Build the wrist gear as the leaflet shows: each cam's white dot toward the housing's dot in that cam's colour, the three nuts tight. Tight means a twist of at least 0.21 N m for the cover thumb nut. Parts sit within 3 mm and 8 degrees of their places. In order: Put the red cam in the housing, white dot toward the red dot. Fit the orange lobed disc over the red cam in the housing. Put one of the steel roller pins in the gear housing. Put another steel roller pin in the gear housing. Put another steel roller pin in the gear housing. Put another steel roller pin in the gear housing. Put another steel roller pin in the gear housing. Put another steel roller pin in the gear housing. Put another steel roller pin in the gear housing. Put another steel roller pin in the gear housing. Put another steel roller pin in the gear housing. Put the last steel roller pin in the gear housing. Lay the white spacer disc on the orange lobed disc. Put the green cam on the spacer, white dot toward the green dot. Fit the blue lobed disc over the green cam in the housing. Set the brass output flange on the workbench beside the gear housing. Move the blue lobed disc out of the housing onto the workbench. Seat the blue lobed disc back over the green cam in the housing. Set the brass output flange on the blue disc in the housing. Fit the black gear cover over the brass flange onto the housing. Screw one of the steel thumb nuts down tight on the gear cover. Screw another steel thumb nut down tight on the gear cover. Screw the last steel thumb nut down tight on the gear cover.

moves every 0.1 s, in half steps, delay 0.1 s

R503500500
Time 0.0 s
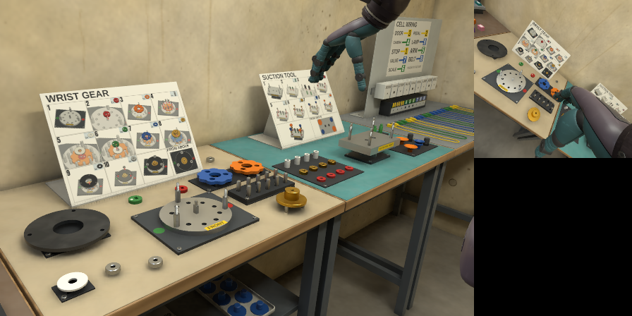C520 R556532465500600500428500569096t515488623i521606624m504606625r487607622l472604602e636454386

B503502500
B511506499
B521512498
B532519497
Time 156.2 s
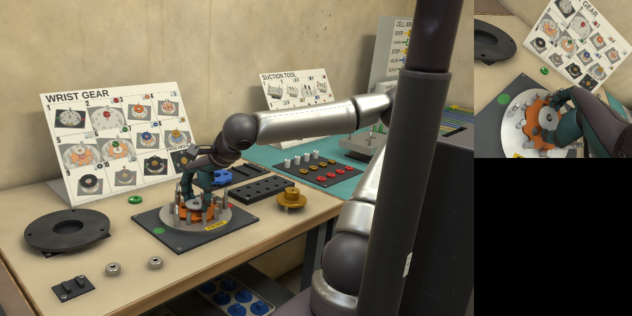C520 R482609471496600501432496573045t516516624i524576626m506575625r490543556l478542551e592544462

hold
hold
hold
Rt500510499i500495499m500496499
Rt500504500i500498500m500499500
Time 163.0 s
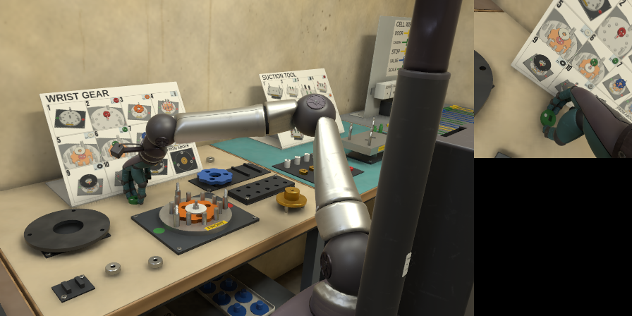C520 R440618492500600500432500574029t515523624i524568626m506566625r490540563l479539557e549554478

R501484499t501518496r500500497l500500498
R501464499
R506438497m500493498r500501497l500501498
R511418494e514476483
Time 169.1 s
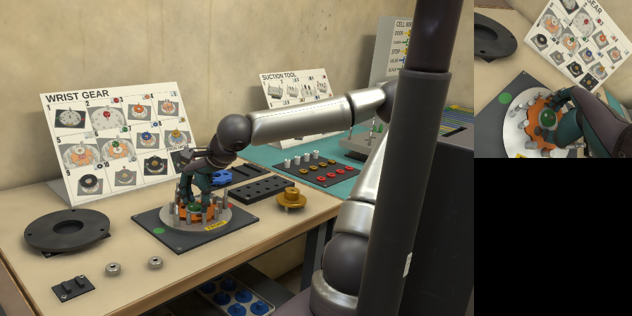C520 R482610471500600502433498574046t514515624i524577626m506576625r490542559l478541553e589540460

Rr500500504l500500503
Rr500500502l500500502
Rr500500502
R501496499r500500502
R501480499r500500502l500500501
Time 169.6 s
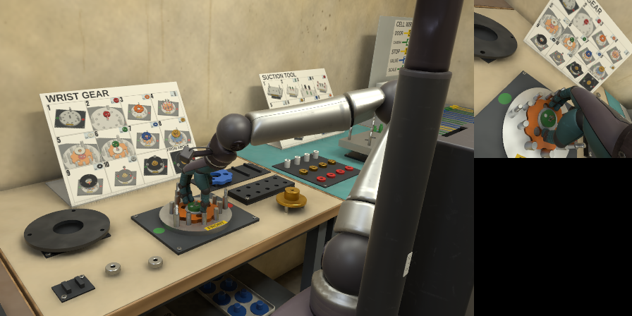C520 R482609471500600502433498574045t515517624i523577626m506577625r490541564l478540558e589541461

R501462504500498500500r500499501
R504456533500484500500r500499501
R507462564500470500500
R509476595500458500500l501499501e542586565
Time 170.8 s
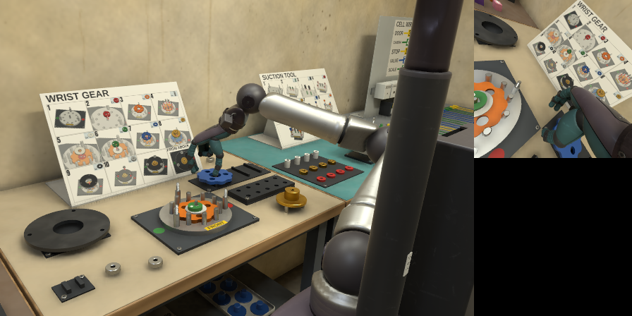C520 R484602509499600500404499528045t515517624i523577626m506577625r490540566l479539560e595573483

R509508612501450501500
R506526589501456501500
R505540562500464500500e450546526
R504538533501478499500
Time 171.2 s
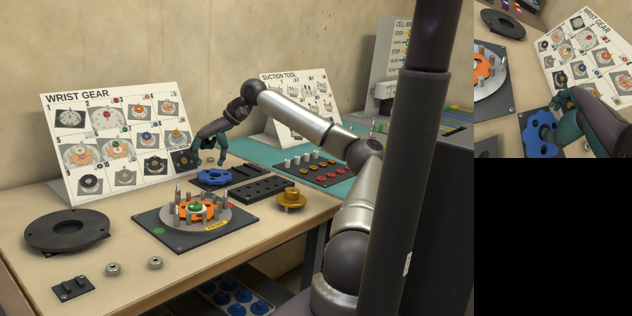C520 R486603528498600500400498500045t515517624i523577626m506577625r490540566l479539560e585583490

hold
hold
hold
R499498499500500500500
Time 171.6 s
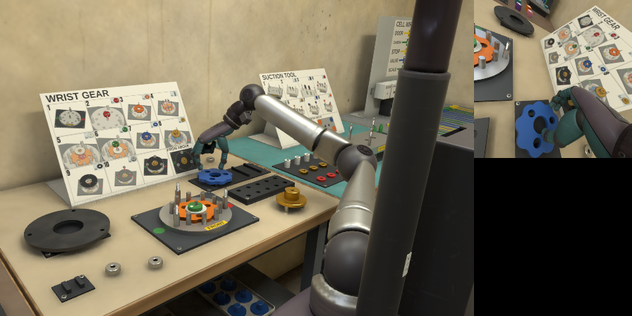C520 R486608532499600500400499490045t515517624i523577626m506577625r490540566l479539560e582587492

hold
hold
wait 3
Rt500497501i500504501m500496498
Rt499488501i497513501m499480487
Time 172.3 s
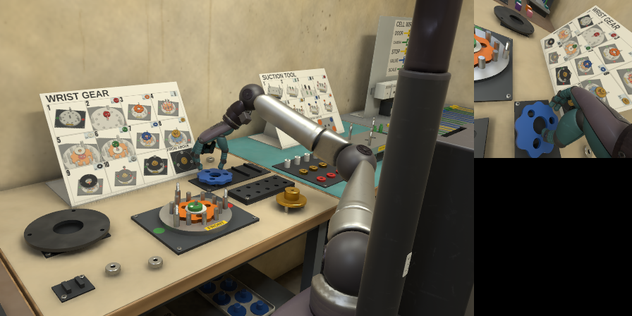C520 R486608533499600500400499490045t515517624i523577626m506577625r490540566l479539560e582587492

Rt500478500i495521500m499472471
Rt500476498i493522498m500473458
Rt500482498i494516497m501486464
Rm501495479
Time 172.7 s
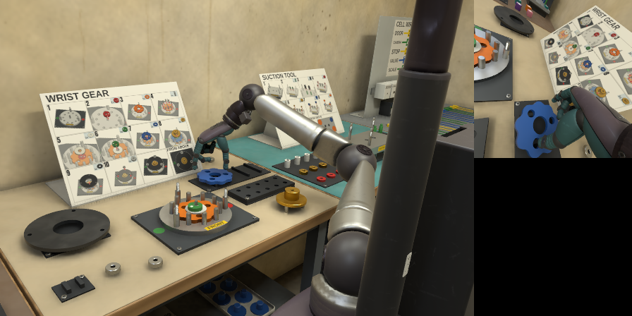C520 R486608533499600500400499490061t515497625i519598626m505548597r490540566l479539560e582587492

Rm500499492
Rm500500497
hold
hold
hold
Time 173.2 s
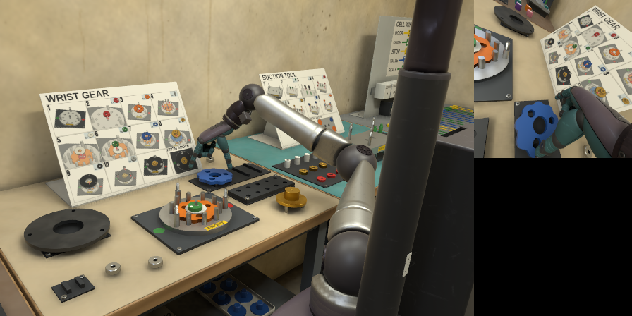C520 R486608533499600500400499490071t515488623i515606624m506544575r490540566l479539560e582587492

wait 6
R497500497t500509501i500490502
R494500500
R494502500t500508501
R496504499t500504501i500495501
R500508497t500509501i500490501m500500497r500500498l500501498
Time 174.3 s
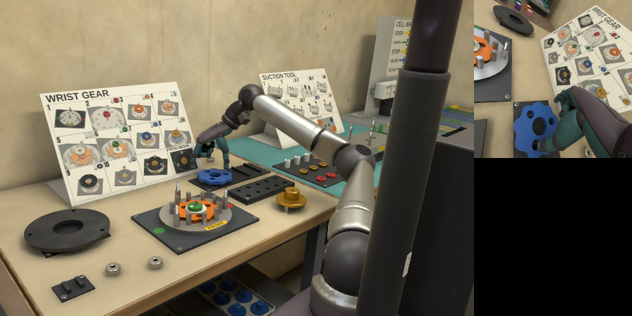C520 R485609533499600500400499490058t515497624i515596626m506544575r490540566l479539560e581587492

R500512497t500501500i500500499m500500499r499500500l500501500
R501516499i500503499m500500501r500500501
R500522497m500500502r500500501l500500501
R500524497m500500501
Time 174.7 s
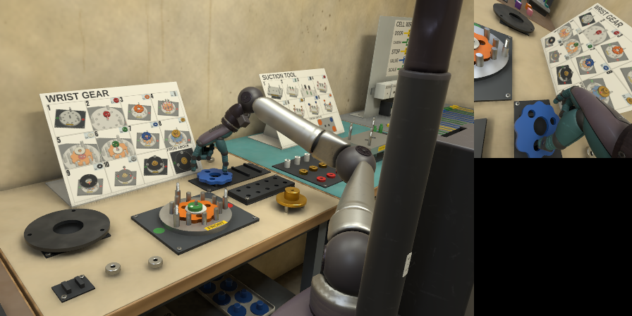C520 R485611533499600500400499490054t515500625i515594625m506544574r490540566l479540560e581588492

R500522497
R501514499
hold
hold
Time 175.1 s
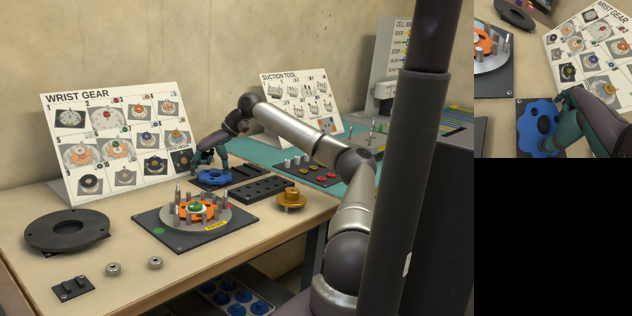C520 R485614533499600500400499490056t515498624i515595625m506544574r490540566l478540560e582590492

R500500497
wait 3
Rt500505500i500494500
hold
Rt501500500i500494500
Ri500494500
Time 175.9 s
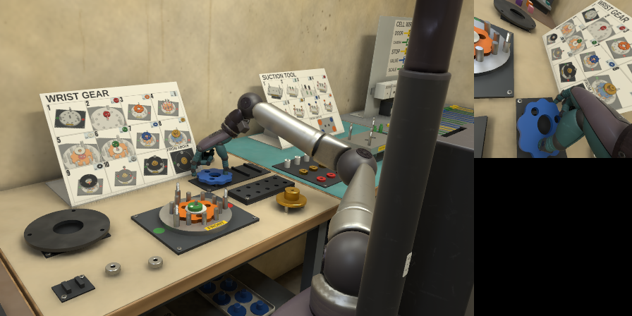C520 R485615533499600500400499490053t514499624i515591625m506544574r490540566l478540560e582590492

Rt501511501i501490501m500500499r500500499l500500499
Rt501524500i501481499m500500497r500500497l500500497
Rt502534498i502474497l501500497
Rm500500497r500500497
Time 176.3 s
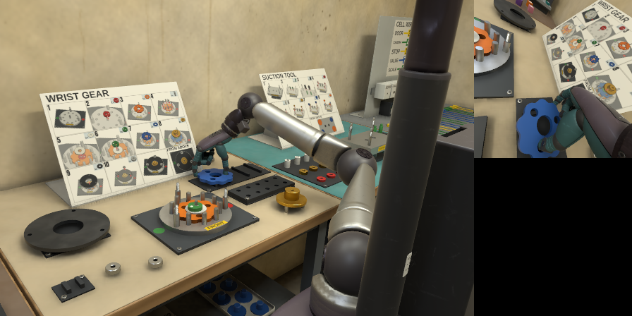C520 R485615533499600500400499490050t514500624i515586625m506544573r490540564l478540558e582590492

Rt502534498i502474497m500500497r500500497l501501498
Rt502532498m500500497l501500498
Rm500500497r500500497l500500498
Rm500500497r500500497l500500498
hold
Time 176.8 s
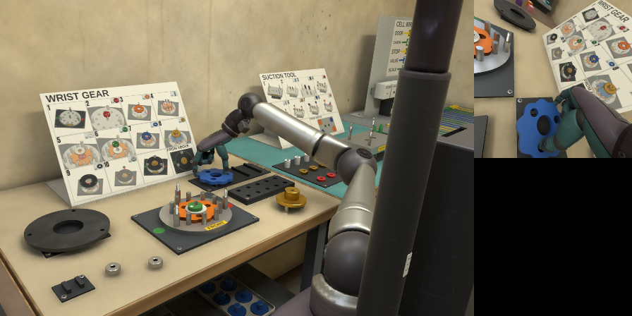C520 R485615533499600500400499490050t514500624i515586625m506544569r490540561l479540555e582590492

R499488499501498501500t503532498m500500497r500501497l500501498
R497472497500496500500e486494503
R497446494500492500500m500500497l500501498e479482501
R499420487500490500500e472468500
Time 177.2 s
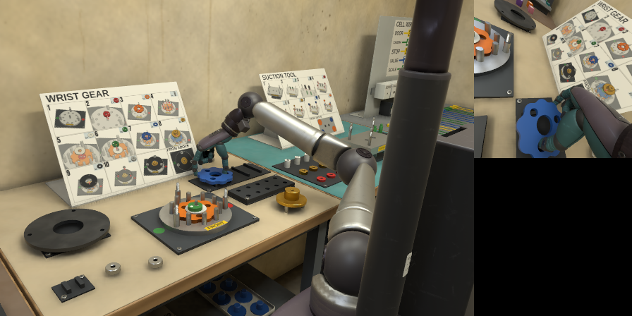C520 R485613533499600500401499489049t514501624i515586625m506544565r490541558l479541552e582590492

R497410469499486501500t503532498i502473497m500501498r500501499l500501499
R495416438497482500500
R490438407497480500500
R487466384499478499500r499502499e511484494
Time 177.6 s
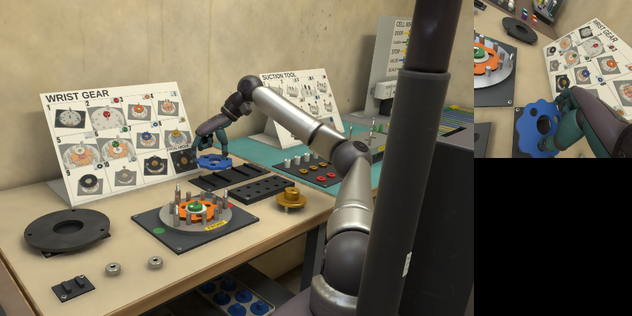C520 R484600529499600499402498482049t515502624i515587626m506545563r490541557l478542551e578584492

R484486373499478499500e518498496
R484496367499478499500e513502499
R483498365497480500500e511500497
R484498364497480500500e506496497
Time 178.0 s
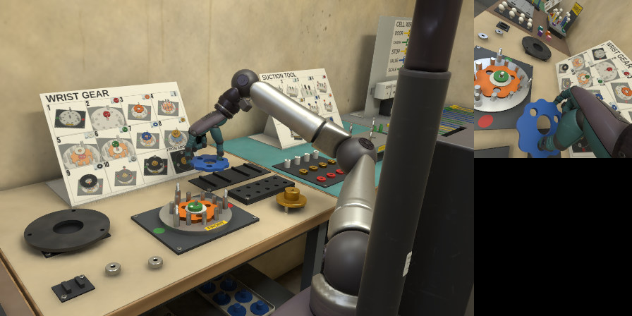C520 R482596509500600498405499470049t515502624i515587626m506545563r490543556l478542551e581582491

R483498365496480499500e499496499
R484498364497478497500e490496501
R484504373497480500500
R487514384497480500500
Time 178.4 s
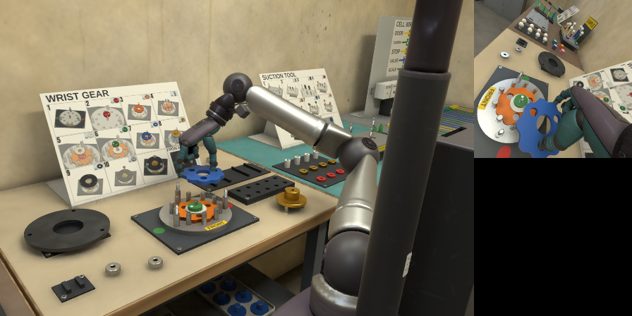C520 R479596487501600497409499459049t515502624i515587626m506545563r490543556l478542551e582582490

R491526411497484500500
R495540443499488499500
R499540473
R500528489
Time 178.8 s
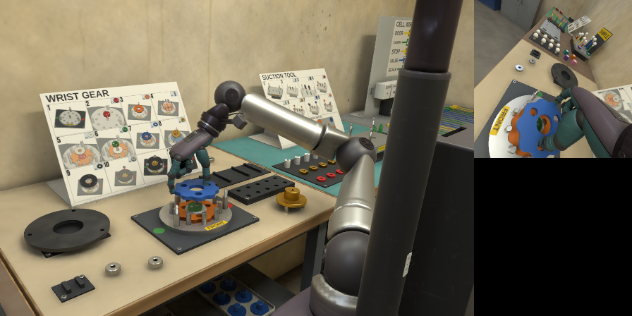C520 R477600471501600496413499450049t515502625i515587626m506545563r490543556l478542551e580582491

hold
hold
hold
hold
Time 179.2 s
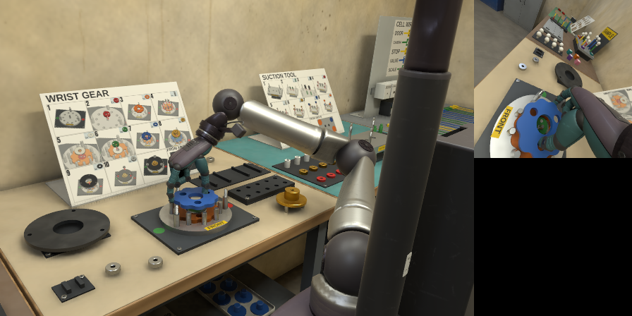C520 R477604469502600496414500449049t515502624i515587626m506545563r490543556l478542551e580583491

R500498500
R499498504497504500500
R499500504
R499504501497504500500
R500508500
R501508499e500510503
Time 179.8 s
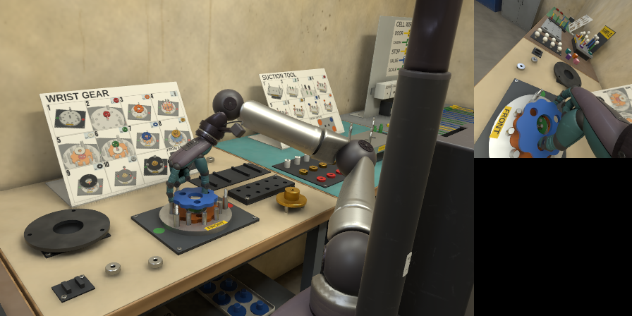C520 R476604470502600495413499451049t515502625i515587626m506545563r490543556l478542551e581584491

R501508499e500510503
R501508499e497510503
R500510497
R501510499
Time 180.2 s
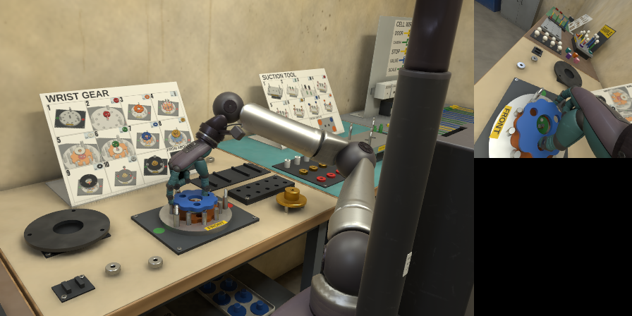C520 R477606470502600495413499451049t515502624i515587626m506545563r490543556l478542551e581585492

R501508499
R501506501
R500504500
hold
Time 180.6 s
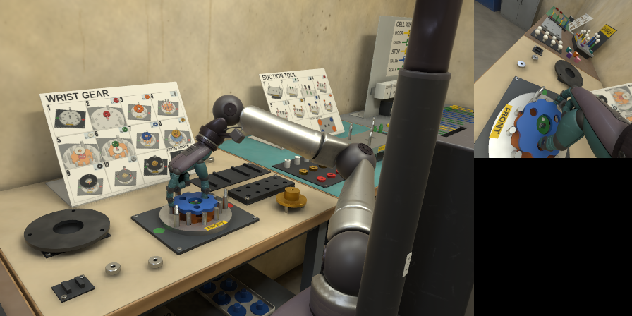C520 R476607470502600494413499451049t515502625i515587626m506545563r490543556l478542551e581586492

R500500497
R501500496
hold
R503500497
